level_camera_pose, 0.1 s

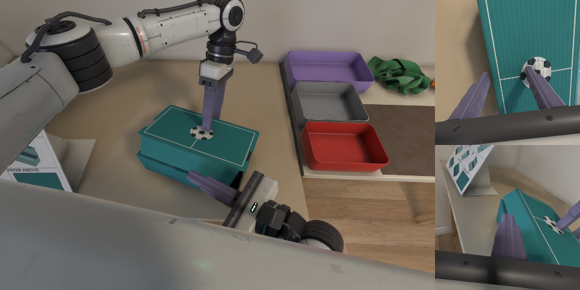R -51 404 168, -79 27 55, 54 -10 83, 0. L -17 443 361, -14 92 -36, -33 -38 -86, 68. Base. Head 12 58. Camera 547, 0 85 53, 100 0 0
R487601292421527555554490583000 L496611340486592464467462414068 B500500500 E500500

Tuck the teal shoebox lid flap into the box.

R487601294421527555554491583000 L496611341485591460468458415068
